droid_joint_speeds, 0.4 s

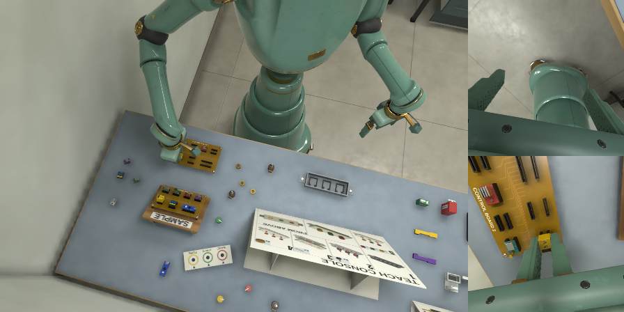R joints -34 35 22 103 69 -94 -33, 178 -495 861, 0 0 -100, 78 -63 0, 15. L joints 7 -2 -10 96 43 -126 54, 372 176 879, 0 0 -100, 0 -100 0, 110. Torso joints 488. Base. Camera 616 -485 1896, -32 15 -94, 41 91 0

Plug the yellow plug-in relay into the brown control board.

[0.01, -0.01, -0.02, -0.04, -0.02, 0.03, -0.03, 0.93, 0.00, 0.00, 0.00, 0.00, 0.00, 0.00, 0.00, 0.00, 0.000, 0.000, 0.000, 0.000]
